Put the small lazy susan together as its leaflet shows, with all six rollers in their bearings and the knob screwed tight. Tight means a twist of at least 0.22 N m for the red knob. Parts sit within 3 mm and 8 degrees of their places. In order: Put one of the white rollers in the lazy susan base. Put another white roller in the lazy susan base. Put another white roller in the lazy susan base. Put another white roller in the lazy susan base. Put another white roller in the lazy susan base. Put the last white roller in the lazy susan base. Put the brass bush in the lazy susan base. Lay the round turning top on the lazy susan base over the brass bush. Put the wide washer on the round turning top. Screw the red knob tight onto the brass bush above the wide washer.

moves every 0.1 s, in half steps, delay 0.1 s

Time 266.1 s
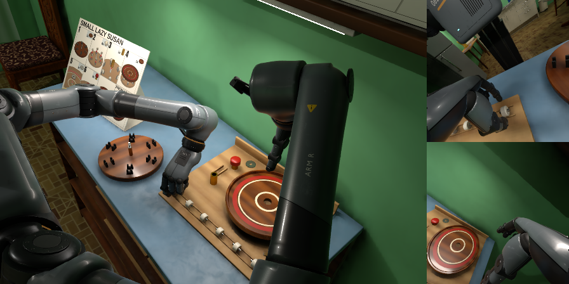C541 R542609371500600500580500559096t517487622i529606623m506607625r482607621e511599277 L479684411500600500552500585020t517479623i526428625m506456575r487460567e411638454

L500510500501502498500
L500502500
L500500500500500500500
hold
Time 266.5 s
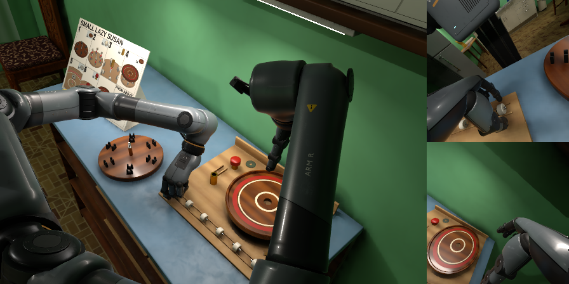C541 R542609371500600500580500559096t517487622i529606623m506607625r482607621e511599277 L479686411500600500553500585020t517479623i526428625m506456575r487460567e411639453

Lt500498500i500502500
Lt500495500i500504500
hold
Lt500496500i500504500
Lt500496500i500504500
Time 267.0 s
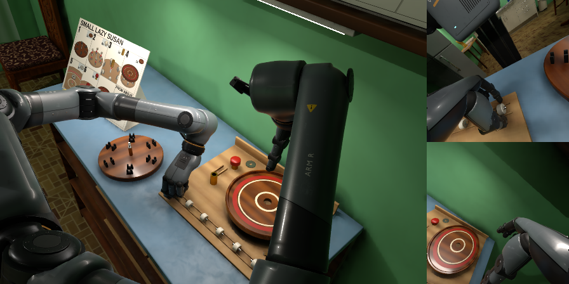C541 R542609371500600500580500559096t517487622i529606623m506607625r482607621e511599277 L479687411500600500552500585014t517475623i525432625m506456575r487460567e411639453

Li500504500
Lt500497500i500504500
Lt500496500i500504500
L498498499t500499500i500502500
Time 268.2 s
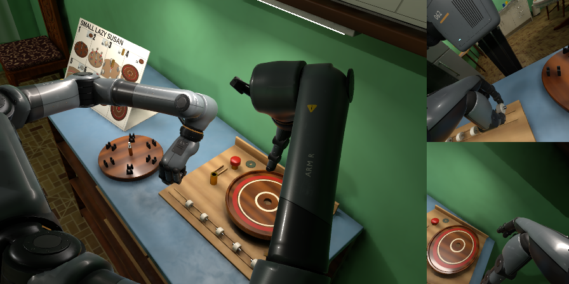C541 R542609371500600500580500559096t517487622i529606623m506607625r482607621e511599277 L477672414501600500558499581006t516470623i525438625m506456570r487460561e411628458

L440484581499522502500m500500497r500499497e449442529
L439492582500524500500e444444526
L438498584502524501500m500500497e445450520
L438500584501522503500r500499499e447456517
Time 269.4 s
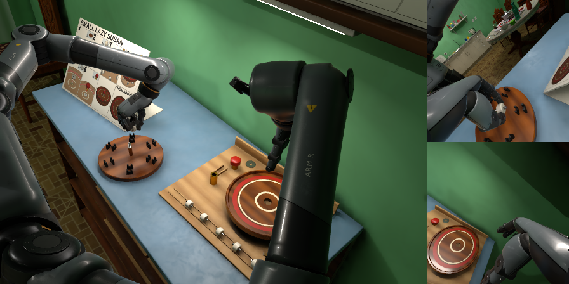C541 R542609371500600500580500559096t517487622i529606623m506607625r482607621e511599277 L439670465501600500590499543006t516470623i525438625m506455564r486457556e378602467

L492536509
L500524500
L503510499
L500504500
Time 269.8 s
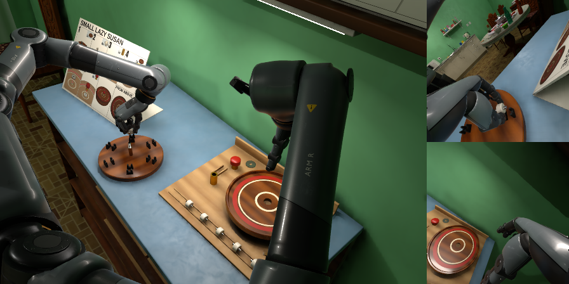C541 R542609371500600500580500559096t517487622i529606623m506607625r482607621e511599277 L436677468500600500592500538006t516469623i525438625m506455564r486457556e377605467

hold
hold
L500502500500494500500
L501506503500488500500
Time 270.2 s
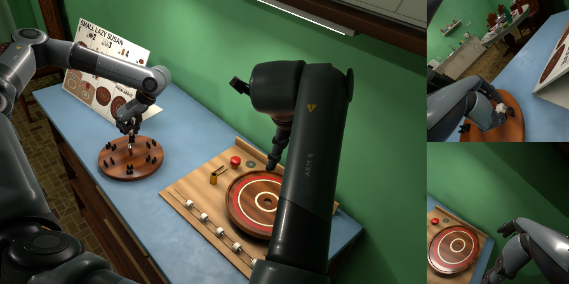C541 R542609371500600500580500559096t517487622i529606623m506607625r482607621e511599277 L436678468500600500592500538006t516469623i525438625m506455564r486457556e377605467

L501512503500490500500
L502516501
L500516500
L501516498
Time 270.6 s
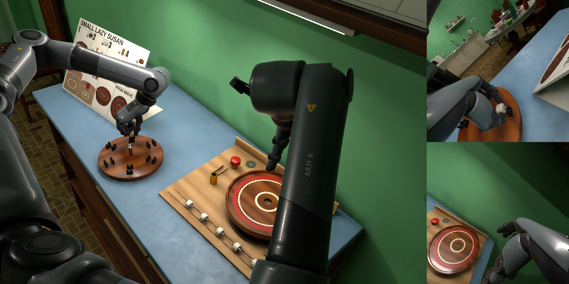C541 R542609371500600500580500559096t517487622i529606623m506607625r482607621e511599277 L436680469500600500590500544006t516469623i525438625m506455564r486457556e378606467

L501514498t505485496
L498512499
hold
L498502499
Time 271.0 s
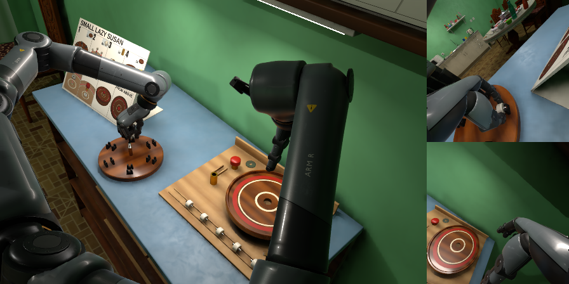C541 R542609371500600500580500559096t517487622i529606623m506607625r482607621e511599277 L436683468500600500590500544007t517470623i525438625m506455564r486457556e378608467

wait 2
Lt502492498i499507498
Lt499500500i500501500
Lt500501500i500499500
Lt500501500i500498500
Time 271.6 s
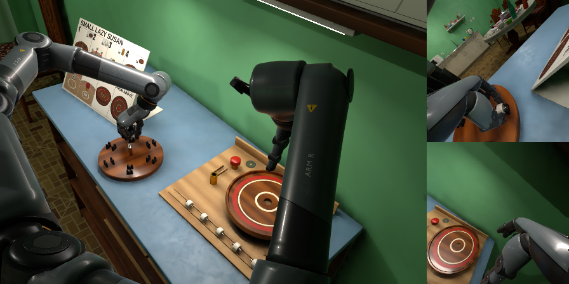C541 R542609371500600500580500559096t517487622i529606623m506607625r482607621e511599277 L436683468500600500590500544009t516472624i525438625m506455564r486457556e378608467

Lt501501500i500498500
Lt501502500i500497500
Lt501507500i501493500m500501504r500501504
Lm500500506r500502506
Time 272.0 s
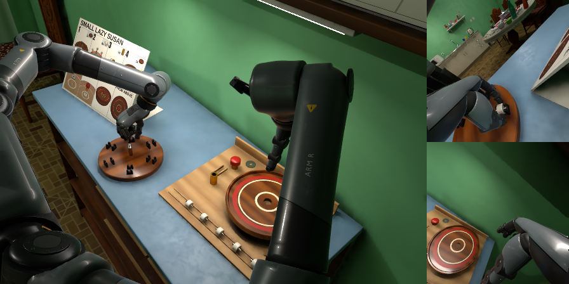C541 R542609371500600500580500559096t517487622i529606623m506607625r482607621e511599277 L436683468500600500590500544012t517474624i525435625m506455564r486457557e378608467

Lt500504500m500500506r500502507
Lm500500506r500501505
Li500499500m500501505r500500504
hold
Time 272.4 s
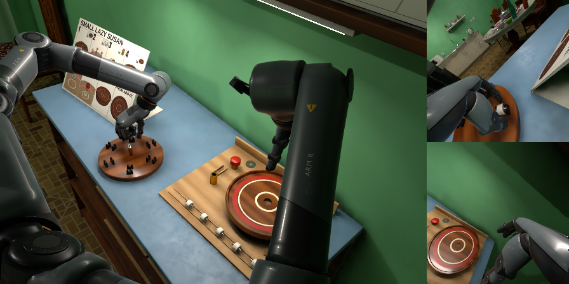C541 R542609371500600500580500559096t517487622i529606623m506607625r482607621e511599277 L436683468500600500590500544020t517479624i526429625m506456572r487460564e378608467

L500488500m500500502r500500502
L500466500500498500500
L506444490500494500500
L519430474500490500500
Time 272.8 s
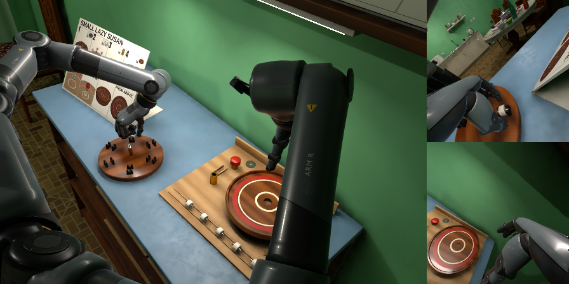C541 R542609371500600500580500559096t517487622i529606623m506607625r482607621e511599277 L436680468500600500590500544020t517479624i526429625m506456574r487460567e378606467

L536438454500486500500
L554462432499482502500e540492499
L565484418497482501500e555502499
L568494418498482499500e559506497
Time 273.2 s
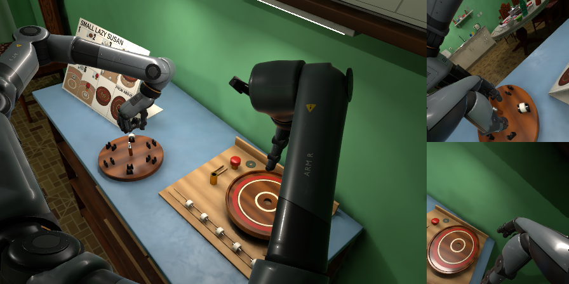C541 R542609371500600500580500559096t517487622i529606623m506607625r482607621e511599277 L443668459500600501585500553020t517479624i526428625m506456575r487460567e382603467

L566500416500482500500e561508493
L565500415500484500500e563508490
L566498416498484499500
L565498418498482499500
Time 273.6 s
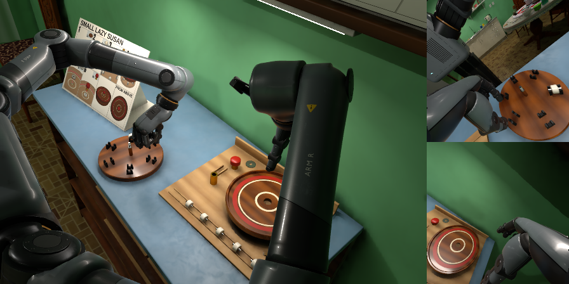C541 R542609371500600500580500559096t517487622i529606623m506607625r482607621e511599277 L458667440500600501577500564020t517479624i526428625m506456575r487460567e395605466

L567500415498482499500
L567500415499482497500e567506476
L568500413499482497500
L568500413501482498500
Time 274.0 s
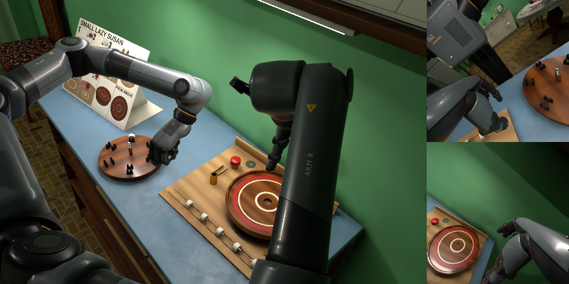C541 R542609371500600500580500559096t517487622i529606623m506607625r482607621e511599277 L473667422500600500568500573020t517479624i526428625m506456575r487460567e410607461

L565512418500484500500
L562528423498484499500e557514462
L547542444499484497500
L525552471499488497500
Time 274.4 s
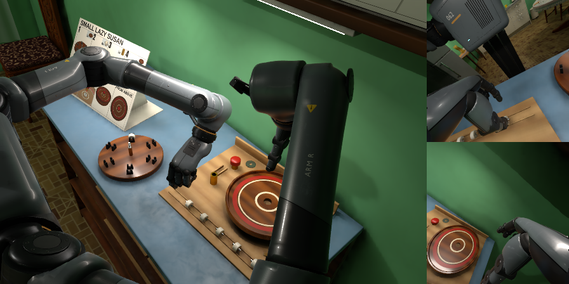C541 R542609371500600500580500559096t517487622i529606623m506607625r482607621e511599277 L488671402499600500557500582020t517479624i526428625m506456575r487460567e426611451

L507550493499492497500
L499538502
L498520503
hold
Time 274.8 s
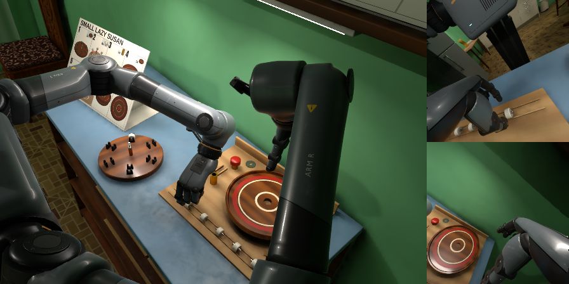C541 R542609371500600500580500559096t517487622i529606623m506607625r482607621e511599277 L490679400500600500553500585020t517479624i526428625m506456575r487460567e427615450

hold
L498500499
hold
hold
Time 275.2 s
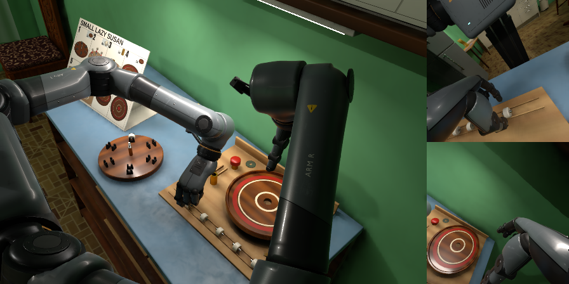C541 R542609371500600500580500559096t517487622i529606623m506607625r482607621e511599277 L490680400500600500553500585020t517479624i526428625m506456575r487460567e426615450

L500504500
L500510500
L500518500
L500524500
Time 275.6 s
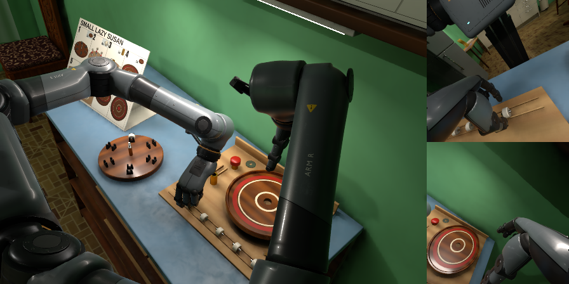C541 R542609371500600500580500559096t517487622i529606623m506607625r482607621e511599277 L490681400500600500553500585020t517479624i526428625m506456575r487460567e426616450

L500524500
L500522500
L500512500
L500504500
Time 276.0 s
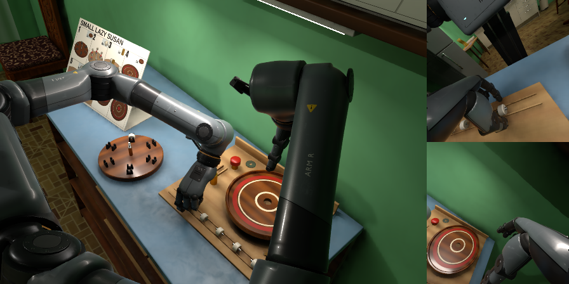C541 R542609371500600500580500559096t517487622i529606623m506607625r482607621e511599277 L490686400500600500553500585020t517479624i526428625m506456575r487460567e427619450

hold
hold
Lt500494500i500505500
hold
L500498500i500505500
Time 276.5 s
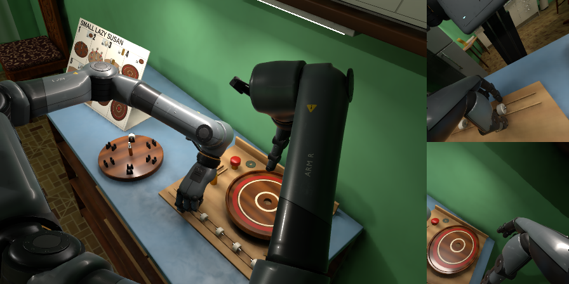C541 R542609371500600500580500559096t517487622i529606623m506607625r482607621e511599277 L490687400500600500553500585017t517477624i526431625m506456575r487460567e427619450

L500494500t500495500i500505500
L500480500t500496500i500505500
L499462502t500495500i500505500e496476507
L493442507500496500500t500499500i500501500e489464514
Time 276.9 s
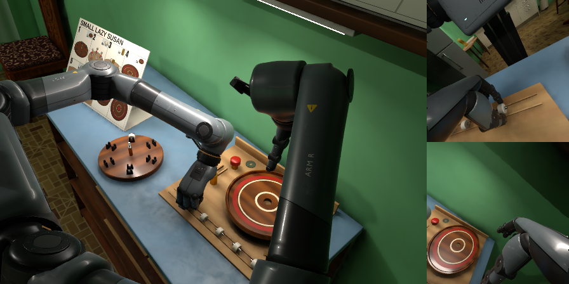C541 R542609371500600500580500559096t517487622i529606623m506607625r482607621e511599277 L490684400500600500553500585009t517472624i525436625m506456575r487460567e427618450

L482424514500490500500t501494498i500506498m500500499r500500499e472460525
L462428531500488500500t501488496i499512496m500500497r500500497e451462538
L438452551499488502500t502484495i499515494e427472549
L422476564499488502500m500500497r500500497e410484550
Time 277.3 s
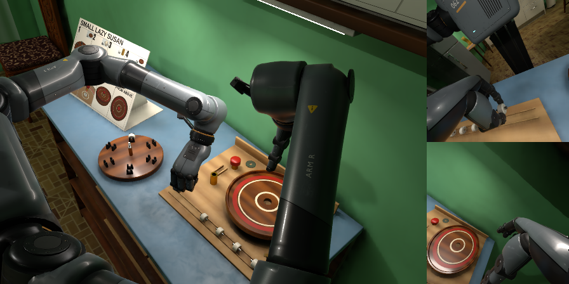C541 R542609371500600500580500559096t517487622i529606623m506607625r482607621e511600277 L484670405501600501547499588006t516470623i525438625m506456573r487460565e420610455

L415494567499488502500t503485496i499515495m500500497r500500497e402484543
L414502569499486502500m500500497r500500497e398484535
L418502571499486502500m500500497r500500497e397482525
L417500573500488500500
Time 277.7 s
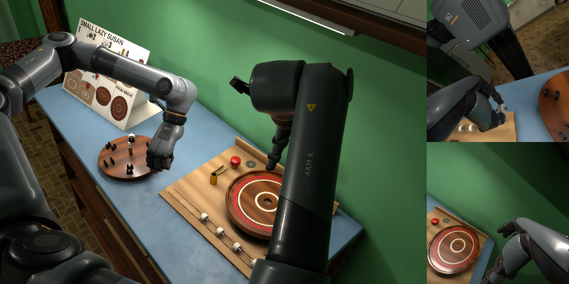C541 R542609371500600500580500559096t517487622i529606623m506607625r482607621e511599277 L466668420501600500538500593006t515470623i525438625m506456569r487460561e399606465

L416500575500488500500m500500497r500499497
L415500572501488503500
L413502571501488503500t504485496m500500497r500499498
L414502569499488502500
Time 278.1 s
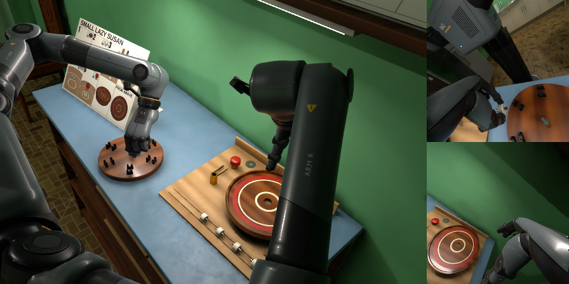C541 R542609371500600500580500559096t517487622i529606623m506607625r482607621e511600277 L448668436501600500529499596006t515470623i525438625m506456566r487459558e376602467

L416500570499488502500m500499498r500499499e415464478
L419502570501488503500
L421510566502488501500
L436526554502488501500
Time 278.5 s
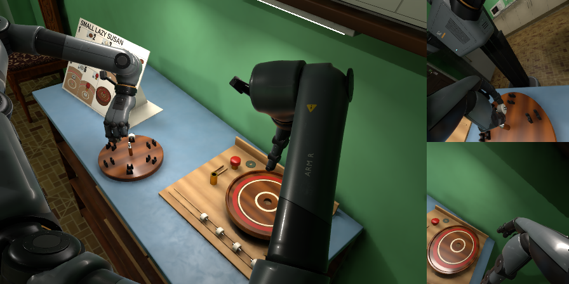C541 R542609371500600500580500559096t517487622i529606623m506607625r482607621e511599277 L428669453501600500518500598006t515470623i525438625m506455564r486458557e354594461

L460540534499490502500
L481544516
L494534506502498501500
L500518500t505485495
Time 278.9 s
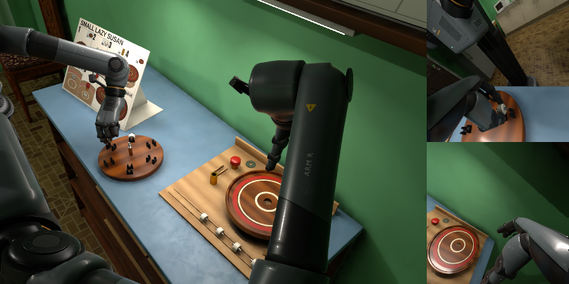C541 R542609371500600500580500559096t517487622i529606623m506607625r482607621e511599277 L422676457500600500514500599006t515470623i525438625m506455564r486458557e352594460

hold
hold
hold
hold
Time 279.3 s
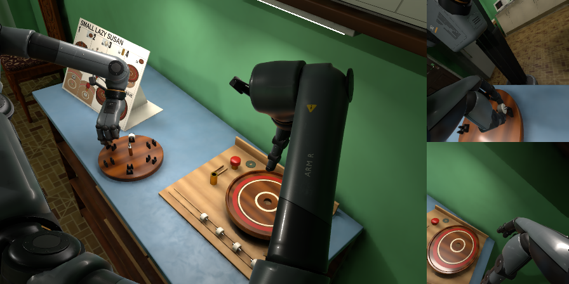C541 R542609371500600500580500559096t517487622i529606623m506607625r482607621e511599277 L422678457500600500513500599006t517470623i525438625m506455564r486458557e352595460

L504502500501496503500
L506504501501490506500
L504508500
L500512500
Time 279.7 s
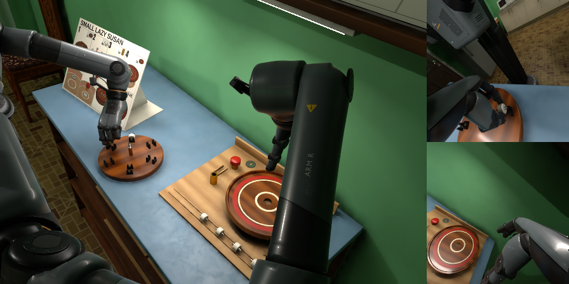C541 R542609371500600500580500559096t517487622i529606623m506607625r482607621e511599277 L422678458497600501509499600006t517470623i525438625m506455564r486458557e353596461

L500516500
L502516501
L500512500
L500510500
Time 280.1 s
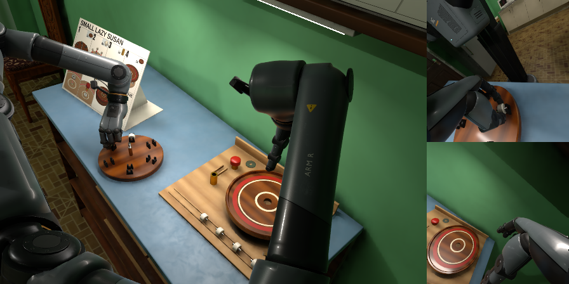C541 R542609371500600500580500559096t517487622i529606623m506607625r482607621e511599277 L423682458497600501509499600006t517470623i525438625m506455564r486458557e353597461

hold
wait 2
Lt503489497i499512496
Lt501496499i500504499
Lt500501500i500499500
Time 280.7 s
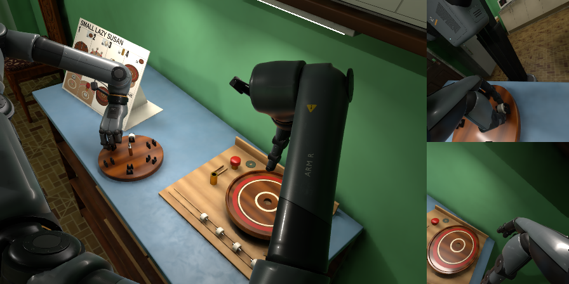C541 R542609371500600500580500559096t517487622i529606623m506607625r482607621e511599277 L423683457498600501509499600007t517470623i525438625m506455564r486458557e354597461

Lt500501500i500499500
Lt500502500i500498500
Lt500502500i500498500
Lt500506500i500494500m500500502r500501501
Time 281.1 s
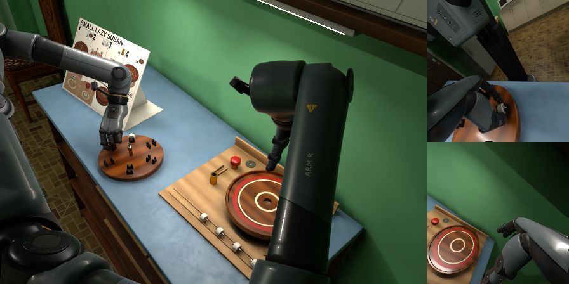C541 R542609371500600500580500559096t517487622i529606623m506607625r482607621e511599277 L423683458498600501509499600010t516472623i525435625m506455564r486458557e354597461

Lt501506500i501493500m500501505r500501505
Lm500502507r500502506
Li500498500m500501507r500501506
L498496499t500501500m500500506r500501505
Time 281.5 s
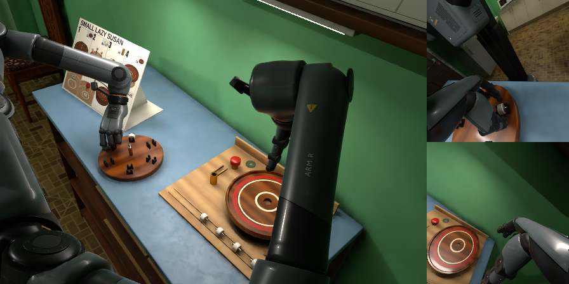C541 R542609371500600500580500559096t517487622i529606623m506607625r482607621e511599277 L423683458498600501509499600018t517478623i526428625m506457569r487459562e354597462

L498476499
L504452498500502500500r500500502
L521434482500506500500m500500501
L540430462500510500500
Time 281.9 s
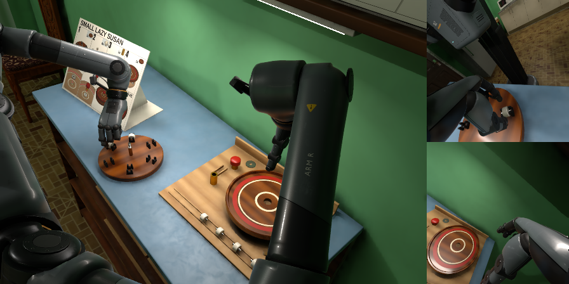C541 R542609371500600500580500559096t517487622i529606623m506607625r482607621e511599277 L423676457498600501510499599019t517478623i526429625m506456574r487460566e353596461

L561452444500512500500
L575480433500512500500e559514523
L579496427500514500500e577518524
L580502425498514499500
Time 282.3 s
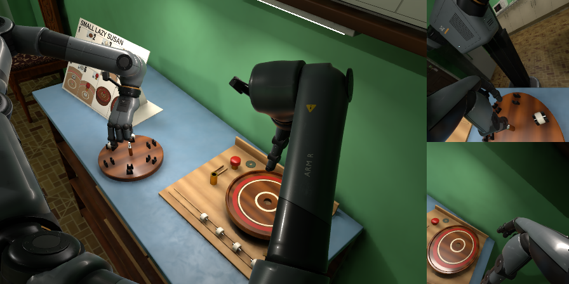C541 R542609371500600500580500559096t517487622i529606623m506607625r482607621e511599277 L437667444498600502519499598019t517478623i526429625m506456575r487460566e360596464

L584502425498512499500
L587502429498512499500
L586500431499512497500
L586498431499512497500e601518493
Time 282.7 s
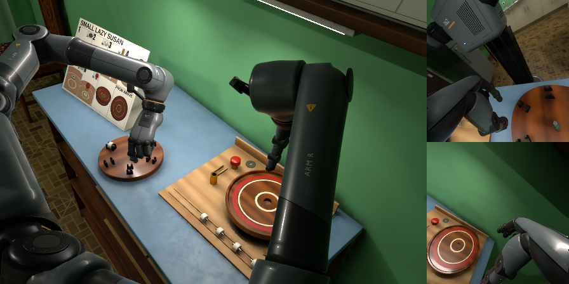C541 R542609371500600500580500559096t517487622i529606623m506607625r482607621e511599277 L455668428498600501529500596019t517478623i526429625m506456575r487460566e380602467

L585498428499512497500e602512484
L585498428499512497500e603512475
L582498426499512497500
L580496425499512497500
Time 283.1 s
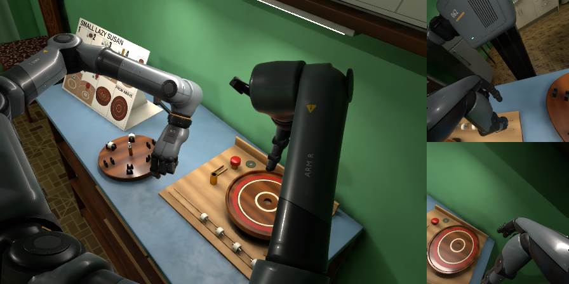C541 R542609371500600500580500559096t517487622i529606623m506607625r482607621e511600277 L474667413499600501538500593019t517478623i526429625m506456575r487460566e403606464

L582498426499512497500
L586506426499512497500e598510438
L581520430499512497500e587514432
L569534439499512497500e573522432
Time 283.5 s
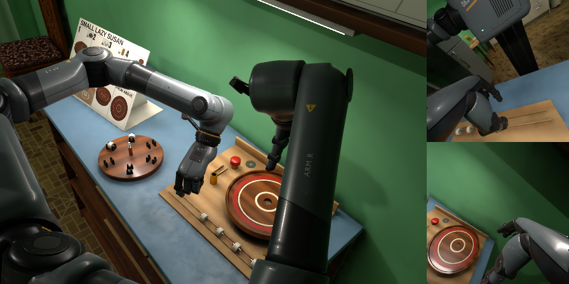C541 R542609371500600500580500559096t517487622i529606623m506607625r482607621e511600278 L492668396499600501546500589019t517478623i526429625m506456575r487460566e425609452

L543548461499510497500e549526448
L521556482499508497500e524526470
L507546497
L501528503
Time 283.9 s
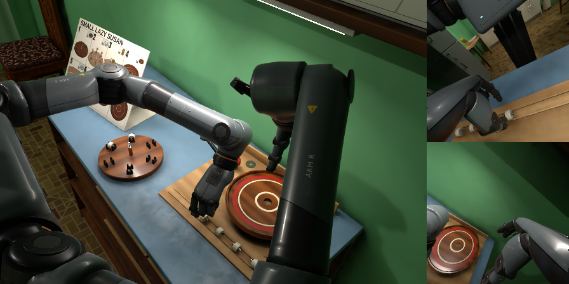C541 R542609371500600500580500559096t517487622i529606623m506607625r482607621e511599277 L500678389500600500552500585019t517478623i526429625m506456575r487460566e436615440

L499512502
L500504500500500500500
L500500500
hold
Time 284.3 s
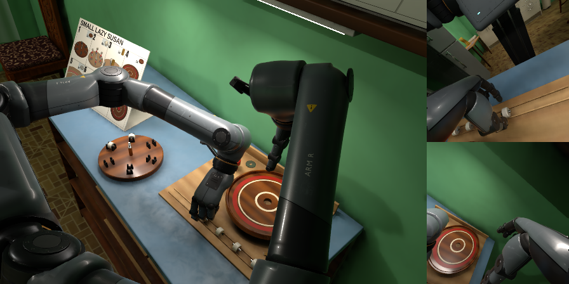C541 R542609371500600500580500559096t517487622i529606623m506607625r482607621e511599277 L500681389500600500552500585019t517478623i526429625m506456575r487460566e437616440

hold
L500504500
L501510498
L501518498
L501522498
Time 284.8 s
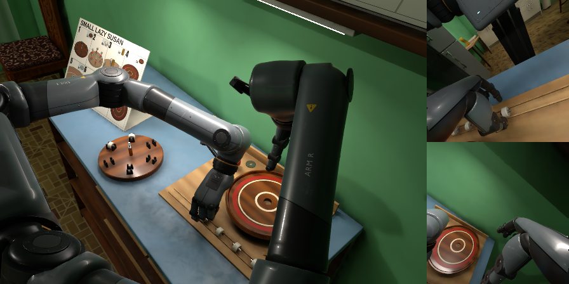C541 R542609371500600500580500559096t517487622i529606623m506607625r482607621e511599277 L500682389500600500552500585019t517478623i526429625m506456575r487460566e437618439

L500522500
L500518500
L500512500
hold
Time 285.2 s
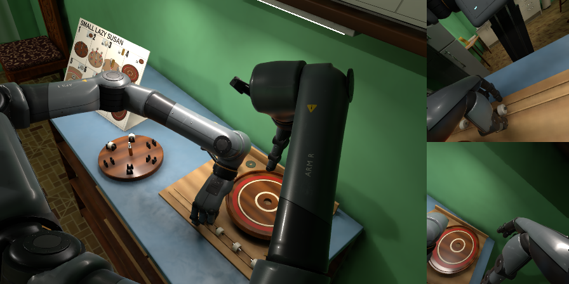C541 R542609371500600500580500559096t517487622i529606623m506607625r482607621e511599277 L500686389500600500552500585019t517478623i526429625m506456575r487460566e437620439

hold
Lt500498500i500503500
Lt500496500i500506500
hold
Lt500496501i500506500
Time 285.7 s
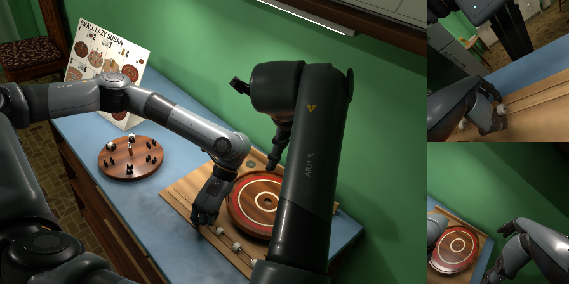C541 R542609371500600500580500559096t517487622i529606623m506607625r482607621e511599277 L500687389500600500552500585016t517477623i526431625m506456575r487460566e437620438

Li500506500
Lt500496500i500506500
Lt499494500i499507500
Lt500498499i500503499
